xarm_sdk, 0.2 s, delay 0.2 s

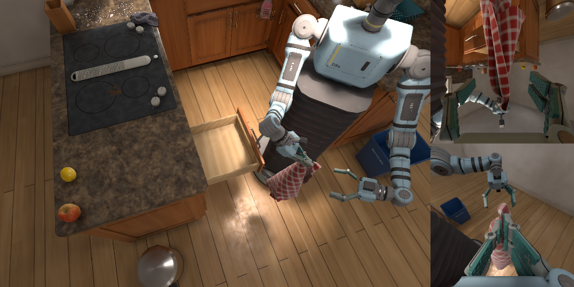R 453 7 1108, -2 80 -59, 100 0 -4, 4. L 441 156 1012, 9 -95 -30, 100 10 0, 100. Camera 923 -159 1970, -39 -20 -90, -45 89 0
right.set_servo_cartesian([453.3, 7.4, 1108.1, -175.9, -53.5, 86.6])
right.set_gripper_position(25)
left.set_servo_cartesian([440.7, 156.0, 1011.6, -179.6, 72.3, 96.0])
left.set_gripper_position(709)

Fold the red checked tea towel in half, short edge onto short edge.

right.set_servo_cartesian([451.0, 11.2, 1142.7, -175.3, -58.3, 85.9])
right.set_gripper_position(37)
left.set_servo_cartesian([440.1, 164.0, 1014.0, -180.5, 71.6, 95.0])
